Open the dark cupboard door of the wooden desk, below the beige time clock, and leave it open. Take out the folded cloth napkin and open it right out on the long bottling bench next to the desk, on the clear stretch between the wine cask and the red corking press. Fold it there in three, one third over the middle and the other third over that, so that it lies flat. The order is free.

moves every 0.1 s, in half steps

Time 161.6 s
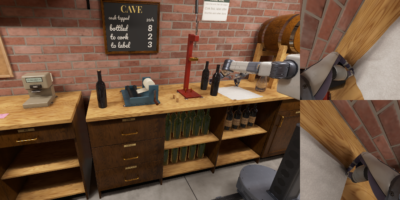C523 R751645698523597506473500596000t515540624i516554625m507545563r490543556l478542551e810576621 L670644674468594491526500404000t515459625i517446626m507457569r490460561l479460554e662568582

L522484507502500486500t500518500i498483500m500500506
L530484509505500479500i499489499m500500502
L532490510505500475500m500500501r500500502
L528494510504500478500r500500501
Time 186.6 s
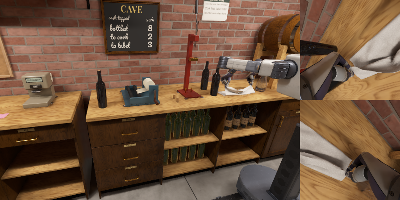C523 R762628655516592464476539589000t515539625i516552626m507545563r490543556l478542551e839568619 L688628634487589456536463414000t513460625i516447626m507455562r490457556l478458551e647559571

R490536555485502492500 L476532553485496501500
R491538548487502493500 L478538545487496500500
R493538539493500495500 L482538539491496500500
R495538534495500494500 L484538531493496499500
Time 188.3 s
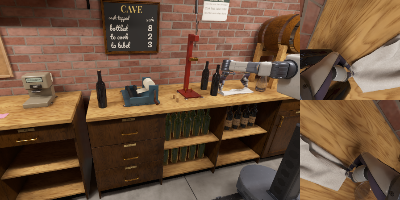C523 R759637667523582448483556581000t515539625i516552626m507545563r490543556l478542551e818573622 L682639645489583445538452421000t513460625i516447626m507455562r490457556l478458551e660567580

R494488497494500497500
R497492499496500497500
hold
hold
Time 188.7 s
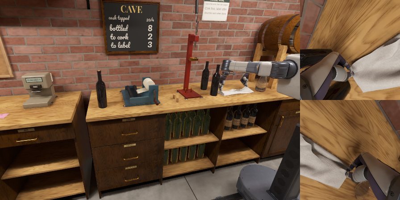C523 R758635667525581446484558580000t515539625i516552626m507545563r490543556l478542551e815572622 L683639645489583445538452421000t513460625i516447626m507455562r490457556l478458551e660567580

hold
R503506501
R506510503501500502500 L500502500
R512516505504500503500 L497504499
R513518507e513500500 L497504499
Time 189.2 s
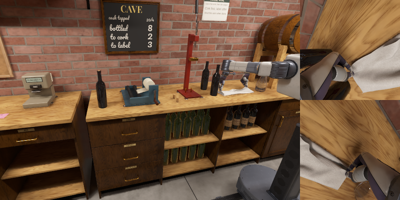C523 R759637667524581447483557580000t515539625i516552626m507545563r490543556l478542551e817573622 L682640645489583445538452421000t513460625i516447626m507455562r490457556l478458551e660567580

R512518505503500501500 L497504499
R507512505503500501500
L497502499
hold
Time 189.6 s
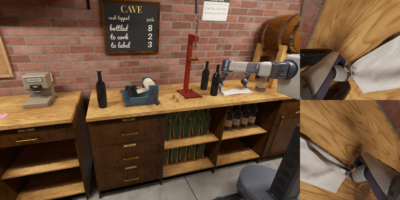C523 R761640668523582448483556581000t515539625i516552626m507545563r490543556l478542551e818573622 L682640645489583445538452421000t513460625i516447626m507455562r490457556l478458551e659567580

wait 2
Rt501511497i502490497m500500501r500500501l500500501
Rt500501498i500501499m500499505r500500503l501499503
Rt500489500i499516501m500499509r500498507l501498507
Rt500486500i498519500m500501508r500498508l500498505
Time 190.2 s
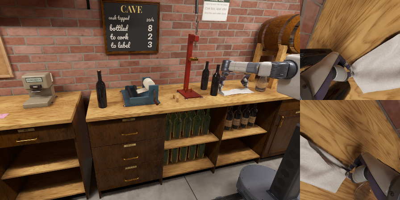C523 R761640668523582448483556581000t515536624i516555626m507544568r490542559l479540554e818573622 L682640645489583445538452421000t513460625i516447626m507455562r490457556l478458551e659567580

Rt499486500i498518499m500500506
Rt499493500i499507499r500499503l500500502
Rt500498500
Rm500500501r500500501l501500502
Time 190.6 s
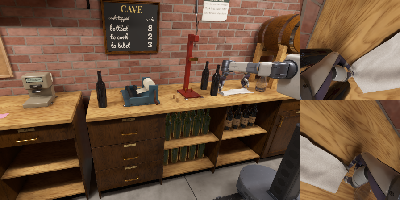C523 R761640668523582448483556581019t515524625i515570626m507544574r490540565l478539559e818573622 L682640645489583445538452421000t513460625i516447626m507455562r490457556l478458551e659567580

hold
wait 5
R501496502503500501500
R498490505
R497480508507498501500
